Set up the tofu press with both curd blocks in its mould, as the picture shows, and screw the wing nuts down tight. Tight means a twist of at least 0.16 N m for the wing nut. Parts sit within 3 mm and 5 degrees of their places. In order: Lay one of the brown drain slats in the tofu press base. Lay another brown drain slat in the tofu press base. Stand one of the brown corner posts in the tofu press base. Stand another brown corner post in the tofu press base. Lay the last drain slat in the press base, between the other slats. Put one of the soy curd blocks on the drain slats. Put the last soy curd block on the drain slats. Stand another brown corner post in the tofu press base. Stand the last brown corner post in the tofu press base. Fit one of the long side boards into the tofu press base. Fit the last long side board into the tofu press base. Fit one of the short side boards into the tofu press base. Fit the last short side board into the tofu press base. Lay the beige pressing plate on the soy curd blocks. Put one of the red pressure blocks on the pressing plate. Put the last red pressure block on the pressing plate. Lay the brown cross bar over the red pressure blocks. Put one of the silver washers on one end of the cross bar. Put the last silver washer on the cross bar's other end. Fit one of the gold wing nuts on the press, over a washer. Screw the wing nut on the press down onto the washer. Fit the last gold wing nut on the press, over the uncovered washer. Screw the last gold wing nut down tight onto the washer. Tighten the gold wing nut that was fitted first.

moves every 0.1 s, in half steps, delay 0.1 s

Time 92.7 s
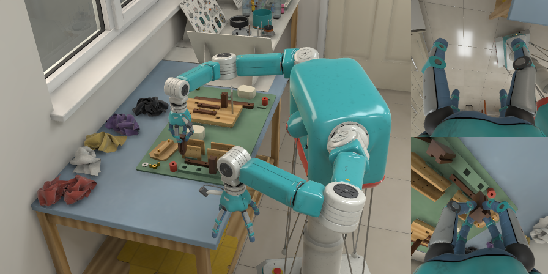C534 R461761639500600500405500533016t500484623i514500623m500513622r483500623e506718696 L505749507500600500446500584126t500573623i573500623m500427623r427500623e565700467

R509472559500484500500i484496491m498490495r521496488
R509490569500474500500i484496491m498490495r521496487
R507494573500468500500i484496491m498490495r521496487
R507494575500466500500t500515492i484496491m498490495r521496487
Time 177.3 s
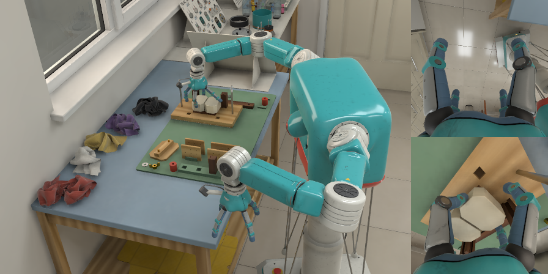C534 R476783735501600500534500594076t500465624i558500623m500554624r399500603e547724749 L505749507500600500446500584126t500573623i573500623m500427623r427500623e565700467

Rm500497502
Rt500484500m500496502
R501498498t500484498m500496502
Rm500498502
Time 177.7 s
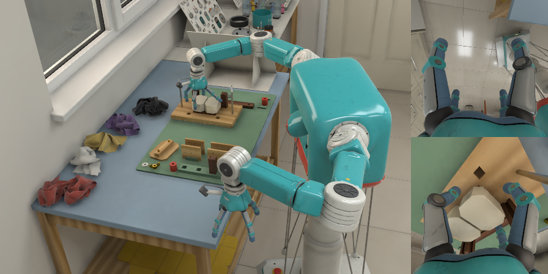C534 R476783735501600500534500594094t500445624i558500623m500552626r399500603e547724749 L505749507500600500446500584126t500573623i573500623m500427623r427500623e565700467

Rt500492499m500500501
Rm500505500
Rm500510498
Rm500510498
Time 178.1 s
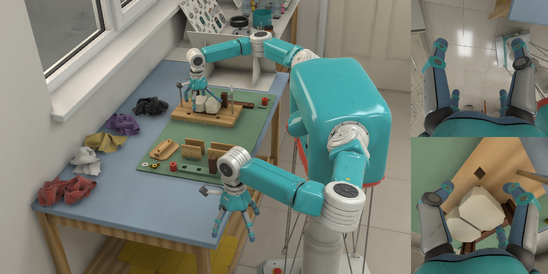C534 R476783735501600499534500594106t500437623i558500623m500556626r399500603e547724749 L505749507500600500446500584126t500573623i573500623m500427623r427500623e565700467

Rt500502500m500508498
Rm500505499
Rt500502500m500504500
R501496503m500503500
R502498505t500501500m500503500
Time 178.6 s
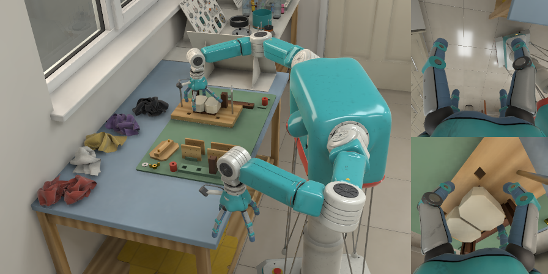C534 R476783735501600499534500594113t500439623i558500623m500566625r399500603e547724749 L505749507500600500446500584126t500573623i573500623m500427623r427500623e565700467

R503498508t500502500m500504499
R506496507t500502500m500504499
R506494507t500502500m500504499
R504494506m500503499
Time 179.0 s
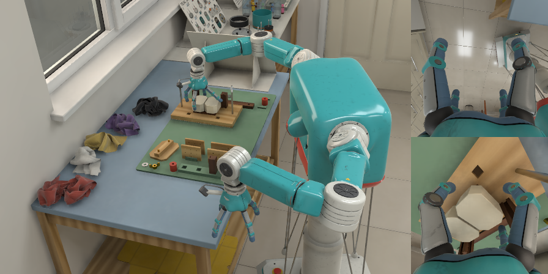C534 R476783737501600499534500594115t500441623i558500623m500570624r399500603e548723749 L505749507500600500446500584126t500573623i573500623m500427623r427500623e565700467

R503496508
R503498508
R504496506m500501500
R504496506
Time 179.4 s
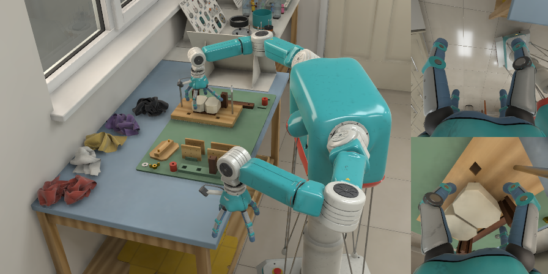C534 R477783738501600499534500594116t500442623i558500623m500572623r399500603e548723749 L505749507500600500446500584126t500573623i573500623m500427623r427500623e565700467

R504496506
R504496506
R504496506
R502496505
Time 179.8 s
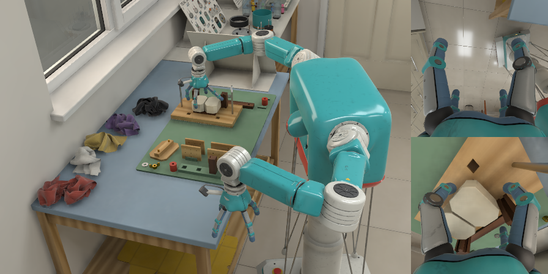C534 R477783739501600499534500594117t500442623i558500623m500573623r399500603e549723750 L505749507500600500446500584126t500573623i573500623m500427623r427500623e565700467

Rt500502499
R501496503t500501499
Rt500499499
Rt500500499
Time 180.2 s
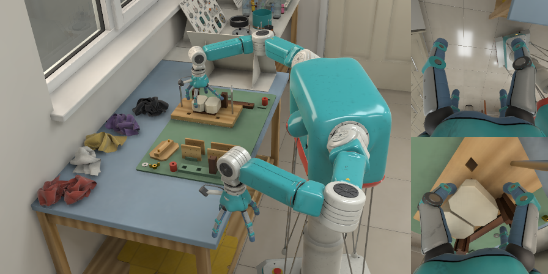C534 R477783740501600499534500594117t500442622i558500623m500573623r399500603e549723750 L505749507500600500446500584126t500573623i573500623m500427623r427500623e565700467

Rt500502499
Rt500502500
R501496498t500502501
R501492494t500504502
R498486488t500506502
R497474492t500500501
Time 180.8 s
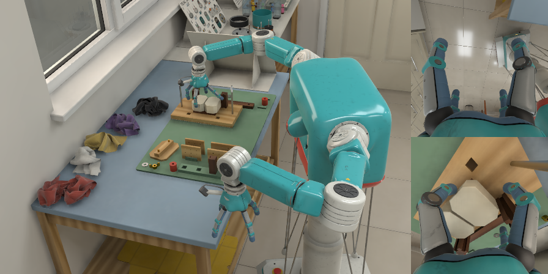C534 R477782739501600499534500594114t500445623i558500623m500573623r399500603e548723750 L505749507500600500446500584126t500573623i573500623m500427623r427500623e565700467

R499462497t500497500
R501454498t500496499
R502452494t500497499
R499456482
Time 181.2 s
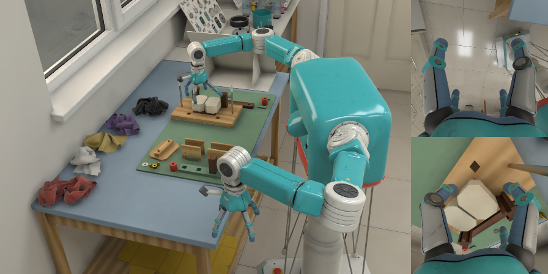C534 R477775738501600499534500594116t500444623i558500623m500573623r399500603e548719750 L505749507500600500446500584126t500573623i573500623m500427623r427500623e565700467

R497466468500498500500
R497478457500490500500
R496484455500482500500
R498486455500478500500
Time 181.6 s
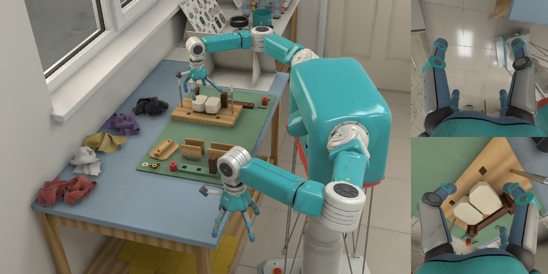C534 R476769731500600500529500596117t500443623i558500623m500573623r399500603e546719748 L505749507500600500446500584126t500573623i573500623m500427623r427500623e565700467

R498488455500478500500
R497490457500480500500
R496490463500482500500
R498492471500486500500
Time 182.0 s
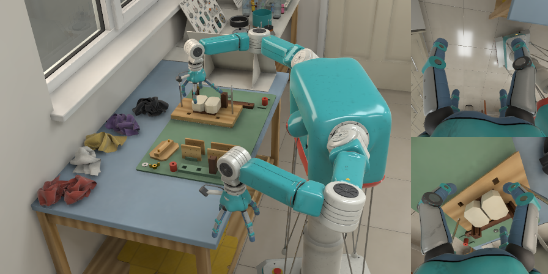C534 R475767721501600500514500599117t500443623i558500623m500573623r399500603e542720746 L505749507500600500446500584126t500573623i573500623m500427623r427500623e565700467

R499494478500490500500
hold
R502496496
hold
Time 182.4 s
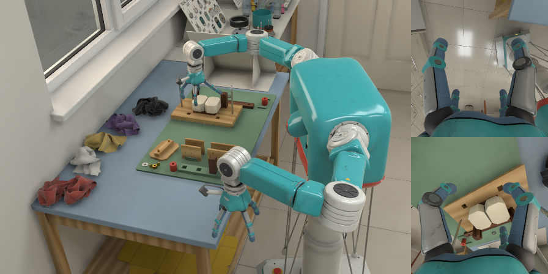C534 R474766717501600500508500600117t500443623i558500623m500573623r399500603e541720745 L505749507500600500446500584126t500573623i573500623m500427623r427500623e565700467

hold
R504498486499494502500t500497501i495500500m500496500r524500517
R506498472499486502500t500505501i488500500m500488500r541500520
R508496458500480500500i488500500
R509496445500474500500t500505500i488500500m500490499r523500506
